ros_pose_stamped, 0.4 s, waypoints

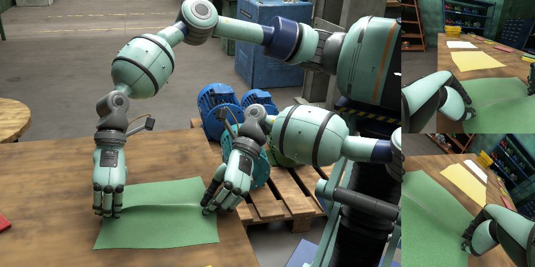R 665 -410 16, 9 -8 -99, 75 67 2, 0, tips 15 36 125, 21 51 126, 4 49 125, -12 47 122. L 537 -263 14, 42 -45 -79, -74 -67 -1, 2, tips 16 -36 125, 16 -63 127, 6 -44 74, -10 -40 66. Camera 1062 81 521, -73 -50 -47, -57 82 0
right_pose: {position: {x: 0.6646, y: -0.4101, z: 0.0160}, orientation: {x: 0.408, y: 0.911, z: -0.016, w: 0.058}}
right_gripper: {position: 0.0000}
right_thumb: {thumb_x: 0.0148, thumb_y: 0.0362, thumb_z: 0.1247}
right_index: {index_x: 0.0214, index_y: 0.0510, index_z: 0.1259}
right_middle: {middle_x: 0.0039, middle_y: 0.0489, middle_z: 0.1254}
right_ring: {ring_x: -0.0124, ring_y: 0.0475, ring_z: 0.1220}
left_pose: {position: {x: 0.5366, y: -0.2633, z: 0.0143}, orientation: {x: 0.864, y: -0.384, z: 0.299, w: 0.130}}
left_gripper: {position: 0.0020}
left_thumb: {thumb_x: 0.0162, thumb_y: -0.0361, thumb_z: 0.1248}
left_index: {index_x: 0.0160, index_y: -0.0626, index_z: 0.1269}
left_middle: {middle_x: 0.0062, middle_y: -0.0435, middle_z: 0.0742}
left_ring: {ring_x: -0.0099, ring_y: -0.0404, ring_z: 0.0661}

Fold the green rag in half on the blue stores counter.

right_pose: {position: {x: 0.6647, y: -0.4118, z: 0.0115}, orientation: {x: 0.407, y: 0.911, z: -0.016, w: 0.055}}
right_thumb: {thumb_x: 0.0158, thumb_y: 0.0503, thumb_z: 0.1205}
right_index: {index_x: 0.0205, index_y: 0.0417, index_z: 0.1224}
right_middle: {middle_x: 0.0040, middle_y: 0.0455, middle_z: 0.1241}
right_ring: {ring_x: -0.0124, ring_y: 0.0483, ring_z: 0.1220}
left_pose: {position: {x: 0.5359, y: -0.2648, z: 0.0088}, orientation: {x: 0.863, y: -0.388, z: 0.293, w: 0.134}}
left_gripper: {position: 0.0000}
left_thumb: {thumb_x: 0.0152, thumb_y: -0.0445, thumb_z: 0.1246}
left_index: {index_x: 0.0174, index_y: -0.0495, index_z: 0.1251}
left_middle: {middle_x: 0.0062, middle_y: -0.0436, middle_z: 0.0737}
left_ring: {ring_x: -0.0099, ring_y: -0.0398, ring_z: 0.0664}
